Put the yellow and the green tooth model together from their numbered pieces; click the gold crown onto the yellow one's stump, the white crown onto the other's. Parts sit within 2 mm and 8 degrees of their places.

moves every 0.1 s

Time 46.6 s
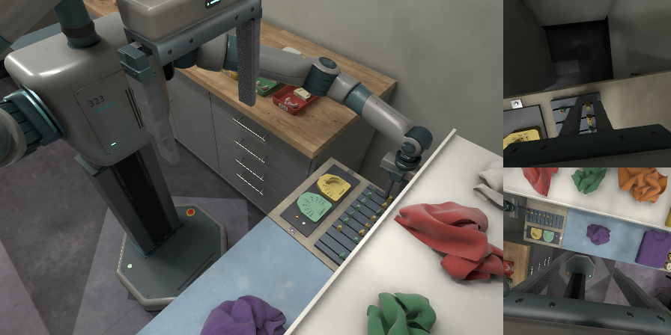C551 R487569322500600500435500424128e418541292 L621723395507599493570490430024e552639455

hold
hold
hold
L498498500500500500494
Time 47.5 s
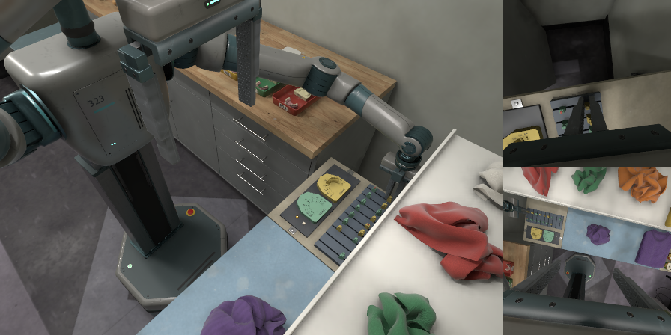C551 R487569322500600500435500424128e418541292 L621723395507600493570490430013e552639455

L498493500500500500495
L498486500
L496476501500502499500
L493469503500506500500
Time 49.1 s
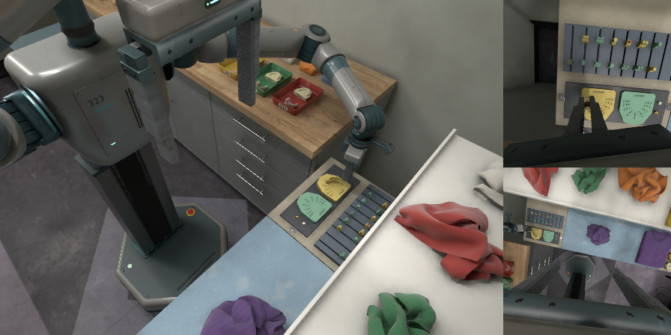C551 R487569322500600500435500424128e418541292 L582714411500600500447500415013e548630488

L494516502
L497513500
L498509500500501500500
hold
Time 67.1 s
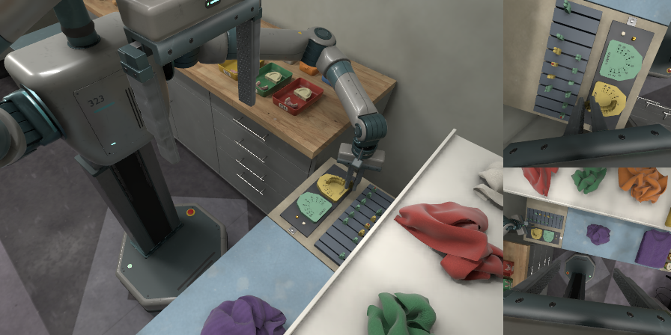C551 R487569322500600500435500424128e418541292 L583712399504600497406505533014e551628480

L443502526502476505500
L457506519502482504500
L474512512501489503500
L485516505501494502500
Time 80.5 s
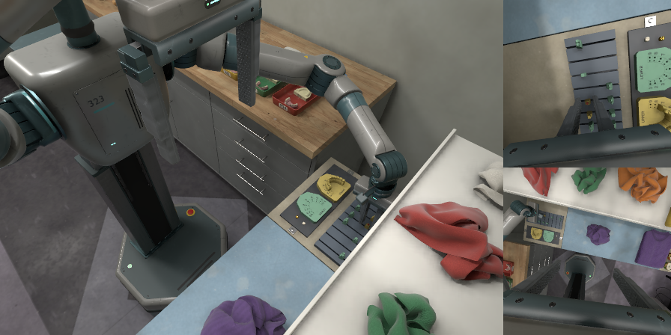C551 R487569322500600500435500424128e418541292 L592718367507599492429510570028e554634449

L500518499500501500496
L500513499
L499508499
hold
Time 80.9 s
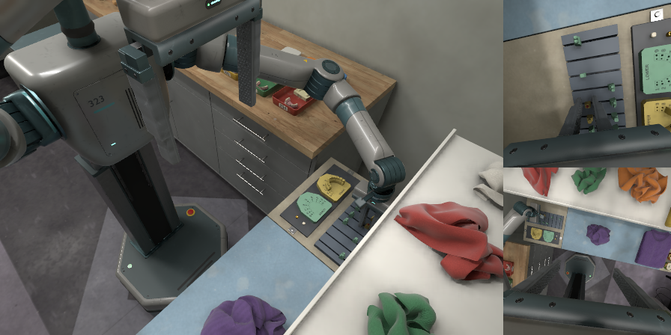C551 R487569322500600500435500424128e418541292 L592723367507599492430510571024e553636448

hold
hold
L499499500500500500496
hold
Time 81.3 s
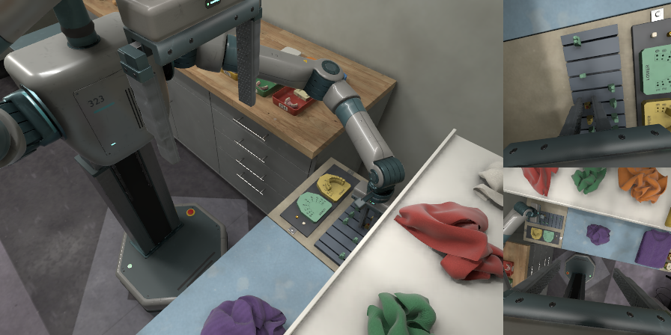C551 R487569322500600500435500424128e418541292 L592723367507599492430510571020e553637448

hold
hold
L499499500500500499494
hold
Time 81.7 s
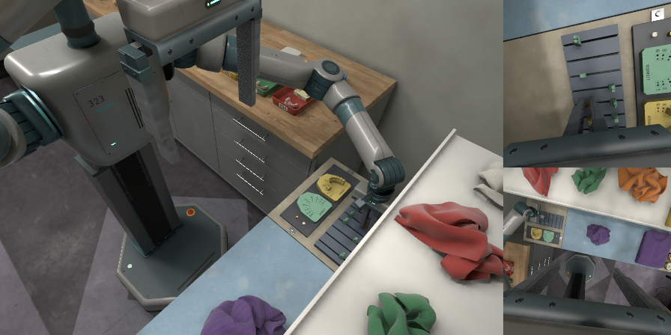C551 R487569322500600500435500424128e418541292 L592723367507599492430510571015e553637448

L499499500500500500495
hold
hold
hold
L498493500500500499495
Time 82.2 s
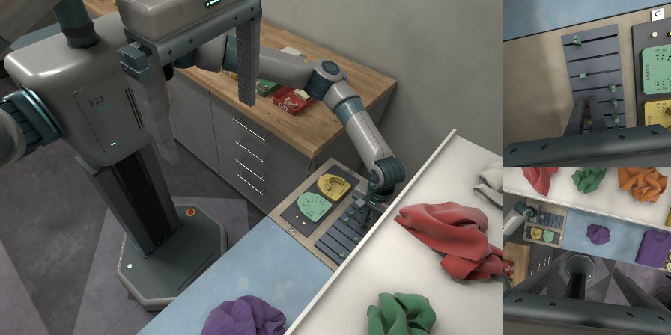C551 R487569322500600500435500424128e418541292 L592723367507599492430510571013e553637448

L498486501500499499500
L498476502500498500500
L496469505500495501500
L490469513500485502500e504484513
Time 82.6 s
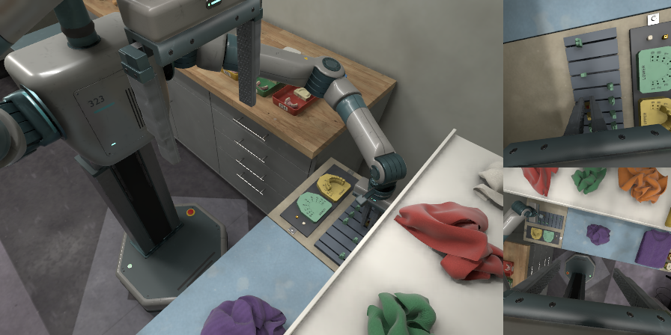C551 R487569322500600500435500424128e418541292 L592718367507599492429510569013e554635449

L483472524500473503500
L475482536500458505500
L470490546500447506500
L466495553500439507500
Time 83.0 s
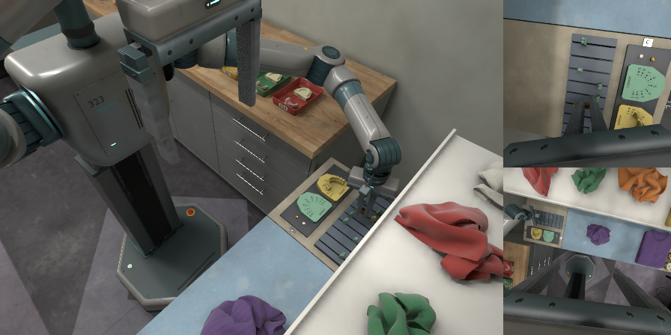C551 R487569322500600500435500424128e418541292 L586712376506600494409508540013e554631460

L463498557501435507500
L463499556502436506500e491498548
L465499551502440505500
L471503541502452504500
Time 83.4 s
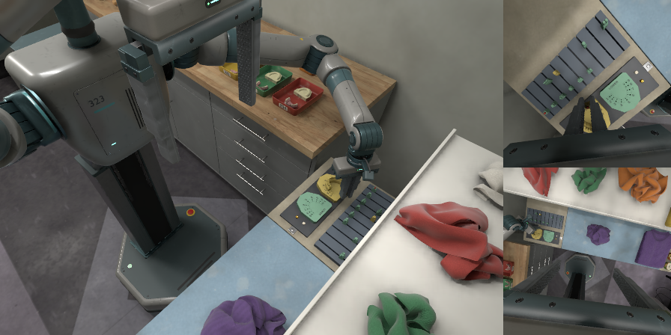C551 R487569322500600500435500424128e418541292 L576712393503600498403502475013e552631476

L478507530502464503500
L486512518501478503500
L492515509
L497515503
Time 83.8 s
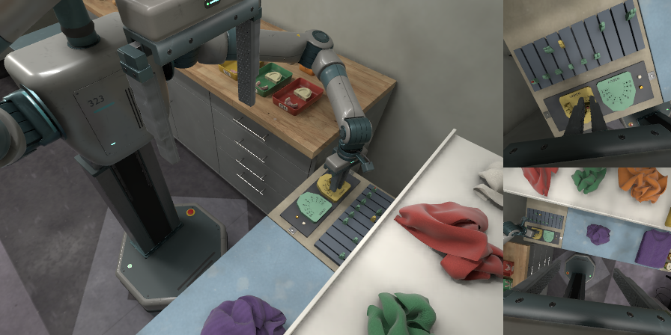C551 R487569322500600500435500424128e418541292 L571715401500600500416500446013e550632482

L498513501
L499508500
L498504500
L498501500500500499500
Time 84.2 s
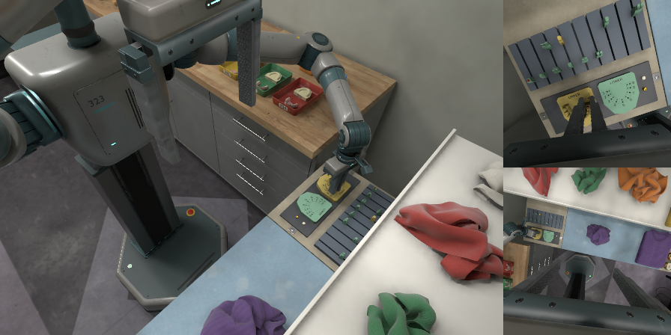C551 R487569322500600500435500424128e418541292 L571718401500600500417499445013e550633482

hold
hold
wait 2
L498499501
hold
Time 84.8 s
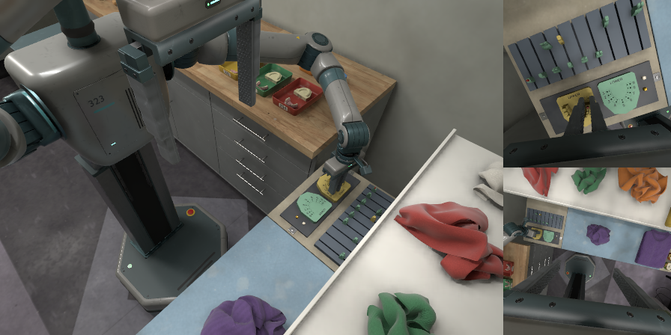C551 R487569322500600500435500424128e418541292 L571718401500600500417500445013e549633482

L498500502
L498501501
L498503501
L498505500
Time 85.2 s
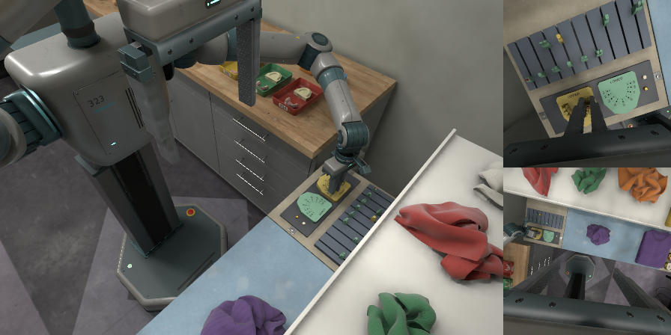C551 R487569322500600500435500424128e418541292 L571719401500600500417500445013e549633482

L498506500
L499506500
L499506500
L499506499
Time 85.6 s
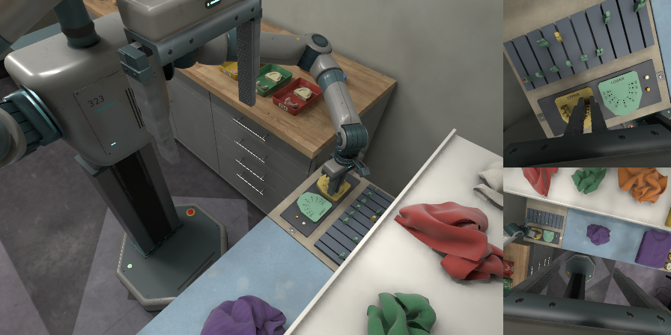C551 R487569322500600500435500424128e418541292 L571721401500600500417500445013e549634482

hold
hold
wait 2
L499499500
hold
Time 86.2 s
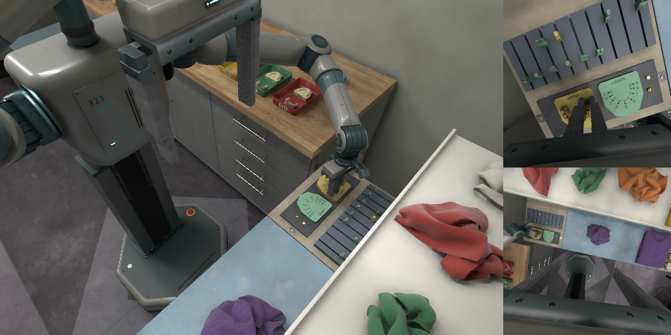C551 R487569322500600500435500424128e418541292 L571722401500600500417500445013e549635481

hold
hold
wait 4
L499499500500500500515
hold
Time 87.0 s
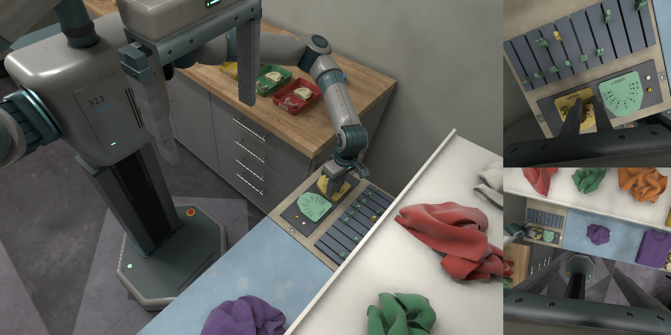C551 R487569322500600500435500424128e418541292 L571722401500600500417500445028e549635482

hold
L498495500
L498491500
L499484499500501500500
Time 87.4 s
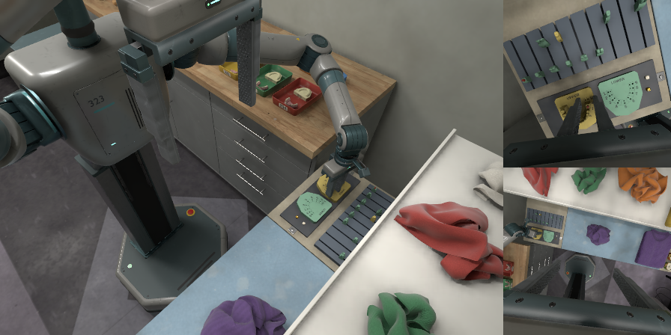C551 R487569322500600500435500424128e418541292 L571721401500600500417500445028e549635482

L500477498500503500500
L506477492500511499500
L514481484499522498500
L525488474499536498500
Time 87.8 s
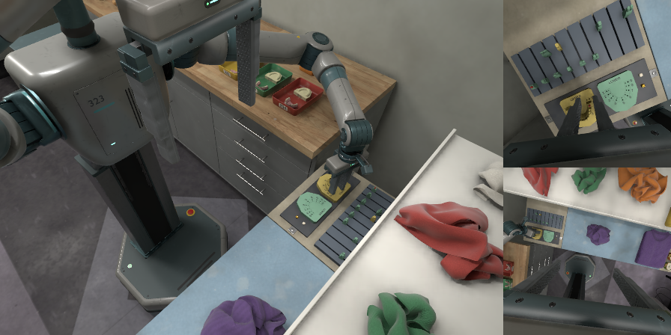C551 R487569322500600500435500424128e418541292 L573715399501600499410500456028e550632481

L534493465498548497500
L540496460499557496500
L543498456499562494500e509500453
L543498456499563493500e509497450
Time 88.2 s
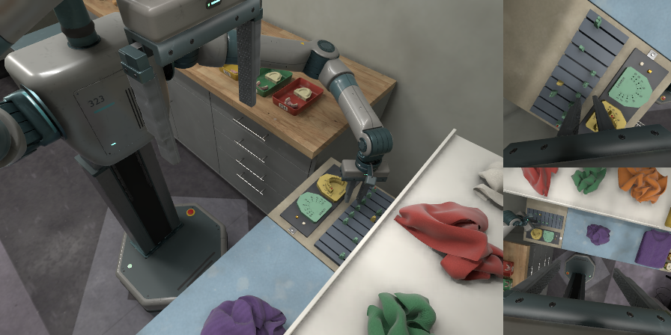C551 R487569322500600500435500424128e418541292 L585714386503600497401503513028e553633469

L541499458499561493500
L536499464499554493500
L528502472500543494500
L519504481500529495500
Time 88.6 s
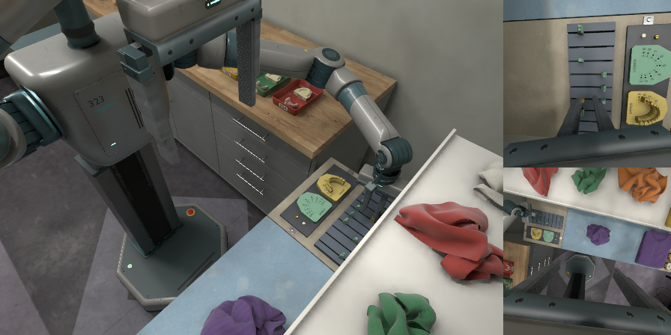C551 R487569322500600500435500424128e418541292 L595714376505600494420508560028e554632456

L510506490
L504505496500507498500
hold
hold
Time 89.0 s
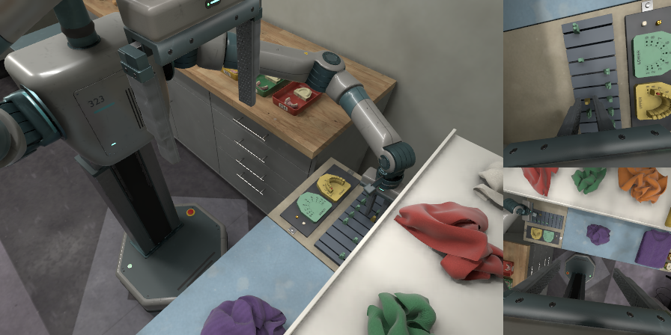C551 R487569322500600500435500424128e418541292 L598716374507600493430510570028e554633453

L499499500
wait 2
L499505499
L500512499
L500517498
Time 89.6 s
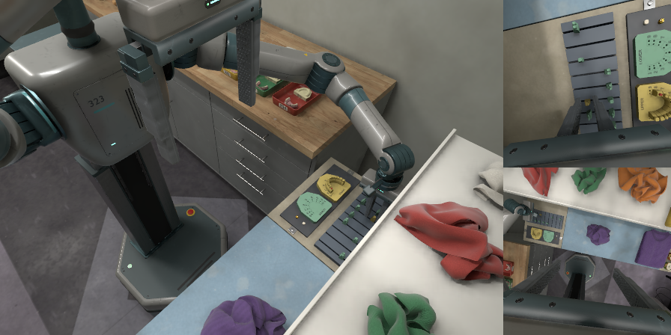C551 R487569322500600500435500424128e418541292 L598719373507600493430510570028e554634452

L501518499500500500496
L500514498
hold
L498504499
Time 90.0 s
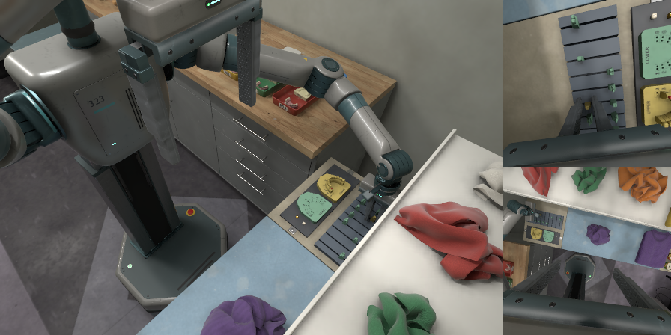C551 R487569322500600500435500424128e418541292 L599723373507600493430510570024e553636451

hold
hold
L499499500500500499496
hold
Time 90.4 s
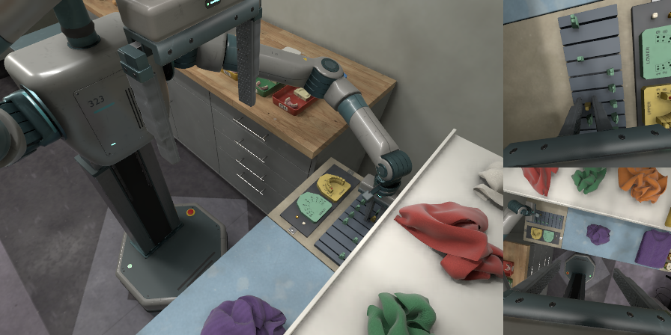C551 R487569322500600500435500424128e418541292 L599724373507600493430510570020e553637451

hold
L499498500
hold
L499498500500500500494
hold
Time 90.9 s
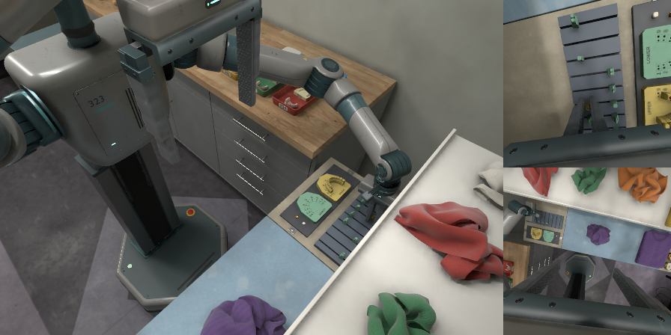C551 R487569322500600500435500424128e418541292 L599724373507599493430510570014e553637451

L498498500500500500495
hold
L498498500500500500495
hold
hold
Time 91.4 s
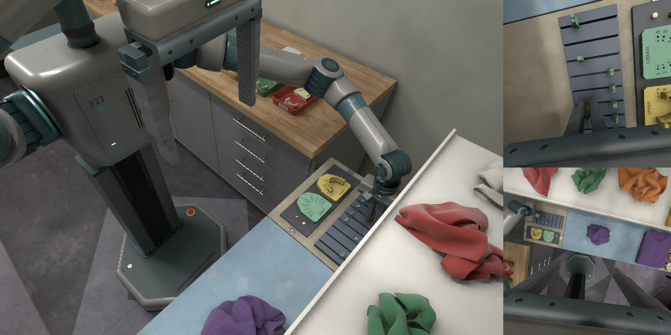C551 R487569322500600500435500424128e418541292 L599724373507599493430510570013e553637451

hold
L499493500
L499486500
L498476501500499500500
L496470502500496500500
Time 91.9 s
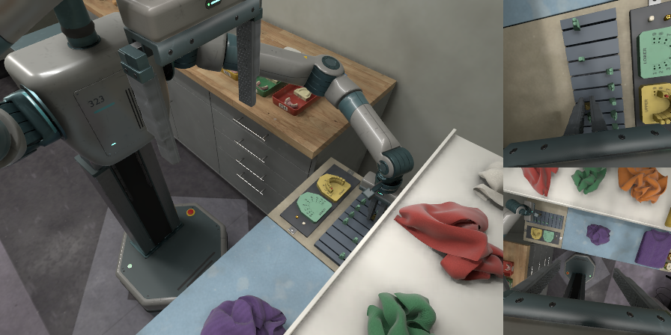C551 R487569322500600500435500424128e418541292 L599720373507599493429510570013e553635451

L491470507500487501500
L485474513499477503500e502487517
L478482521499464504500
L472490527499453506500
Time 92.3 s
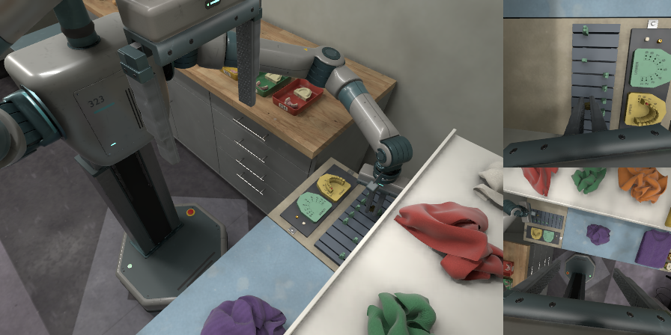C551 R487569322500600500435500424128e418541292 L595712377507600494414509550013e554631457

L466496533500444506500
L463498536500438506500
L461499537501436506500
L461499536501436506500e493501534
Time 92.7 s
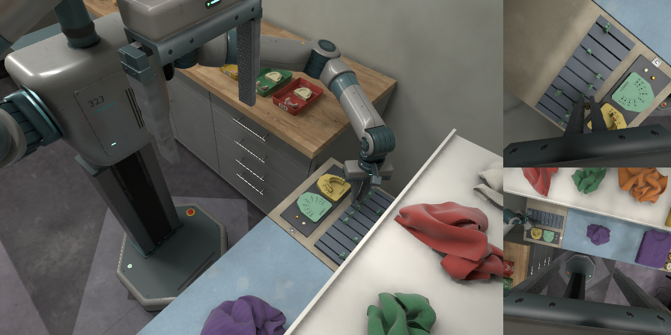C551 R487569322500600500435500424128e418541292 L584712388504600497401504489013e553632468

L463499534501440505500e493501531
L467499530501446504500e494499526
L474502524502457503500
L481506518501469503500
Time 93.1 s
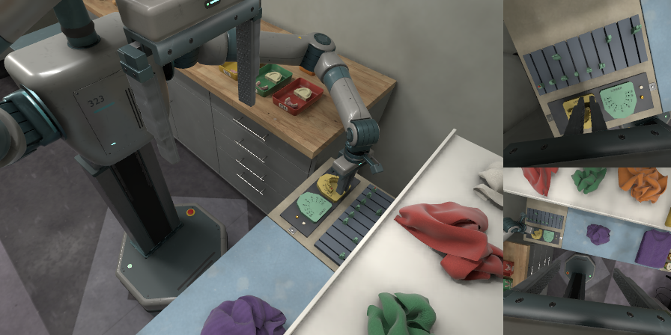C551 R487569322500600500435500424128e418541292 L575712397501600499421501438013e551632478

L488511511501481502500
L493515506
L497516503
L498513501
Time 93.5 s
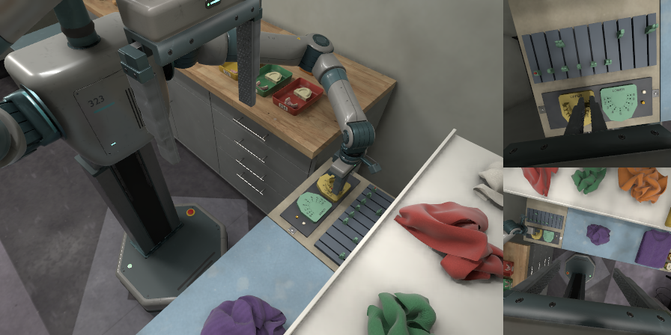C551 R487569322500600500435500424128e418541292 L573716399500600500429500430013e550633480

L499508500
hold
hold
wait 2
L498499500
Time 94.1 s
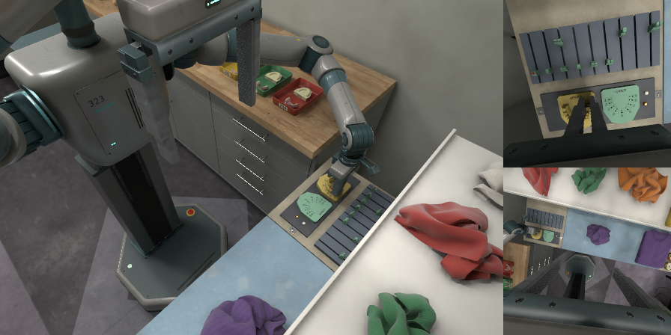C551 R487569322500600500435500424128e418541292 L573719399500600500429500429013e550634480

L497499500
L497499501
L497500501
L498501501
L498503500
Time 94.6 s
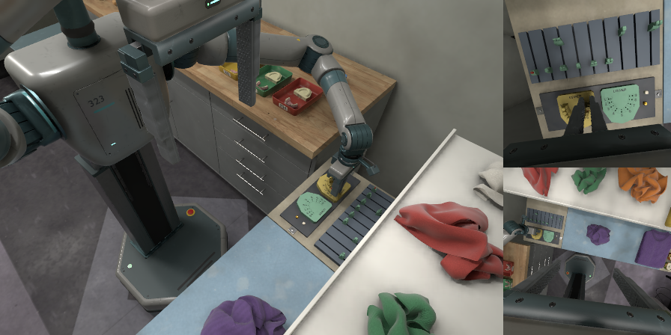C551 R487569322500600500435500424128e418541292 L573719399500600500429500429013e550634480

L499505500
L499506500
L499506500
L499506500
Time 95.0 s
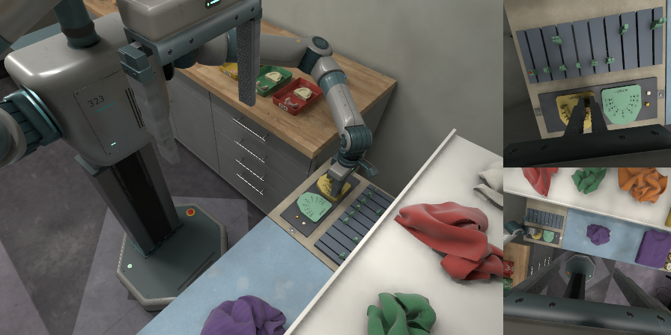C551 R487569322500600500435500424128e418541292 L573721400500600500429500429013e550635480

L499505500
hold
hold
hold
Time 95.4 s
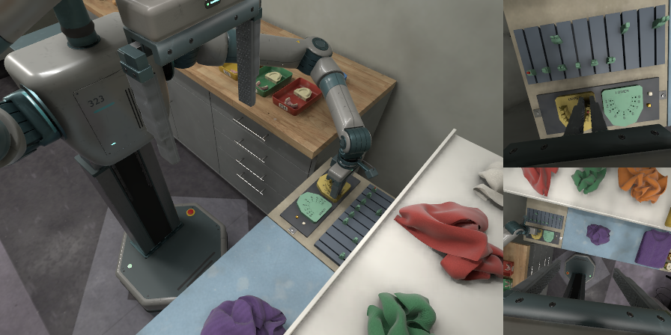C551 R487569322500600500435500424128e418541292 L573722400500600500429500429013e549636479

L498500500500500500515
hold
hold
hold
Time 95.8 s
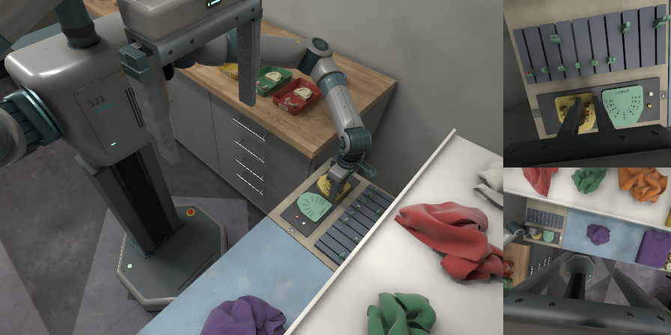C551 R487569322500600500435500424128e418541292 L573723400500600500429500429028e549636479

L499496500
L499490500
L500483499
L501476499500502500500
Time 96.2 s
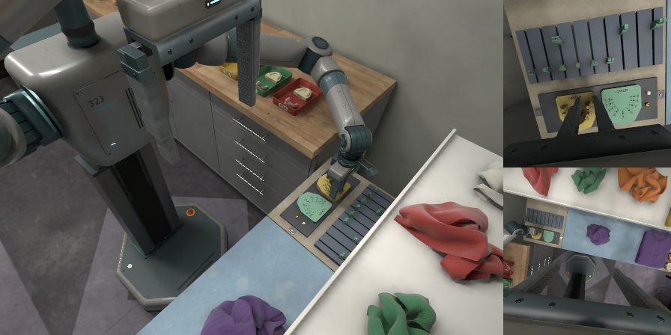C551 R487569322500600500435500424128e418541292 L573720399500600500429500429028e550635480

L505476496500508499500
L512480493499518499500
L521488488499530498500
L530493484499542498500e507495478
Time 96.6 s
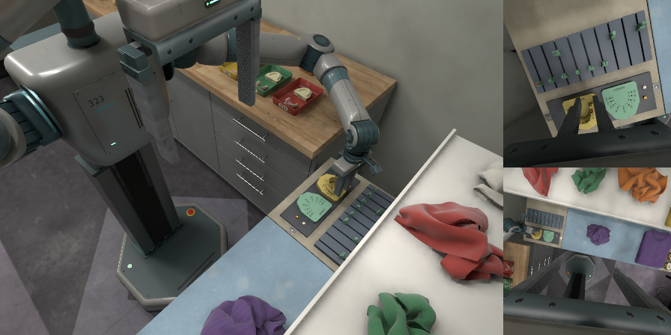C551 R487569322500600500435500424128e418541292 L577715397501600499417500445028e550633479

L538496480499552496500e508496472
L543498477499559495500e508496469
L545498475499563494500e507498467
L546498474499565494500e507499463
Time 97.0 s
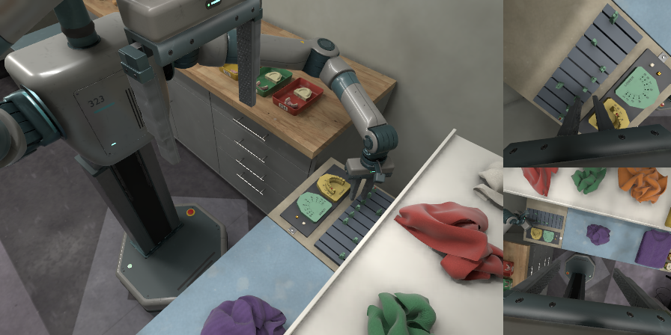C551 R487569322500600500435500424128e418541292 L590715390503600497400503502028e553632470

L545498475500562494500e506499461
L542498477500558494500
L535500481500548494500
L526502486500537494500
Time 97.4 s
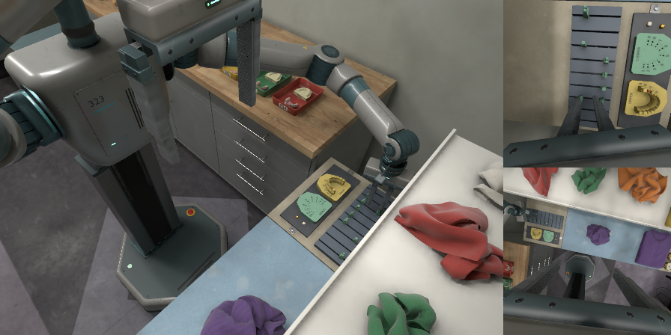C551 R487569322500600500435500424128e418541292 L602714384505600494416507553028e554631460

L517504491500525496500
L509505496500514497500
L503505498
hold
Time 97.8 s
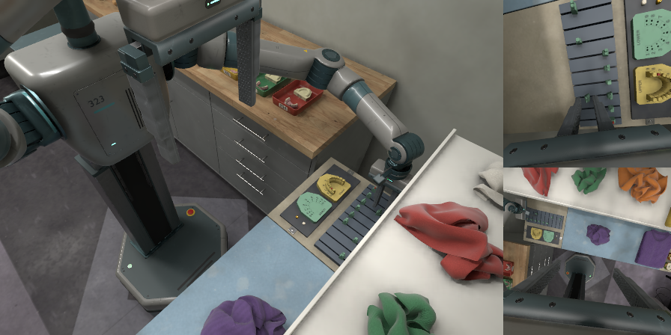C551 R487569322500600500435500424128e418541292 L606716381507600493429510570028e554632456

hold
hold
hold
L499505500
L499512499
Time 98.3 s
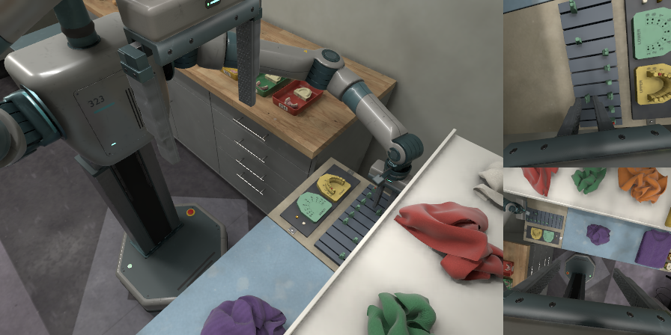C551 R487569322500600500435500424128e418541292 L606717381507599493430510570028e554633456

L499517499
L500517498500500500496
L500513499
L499508499
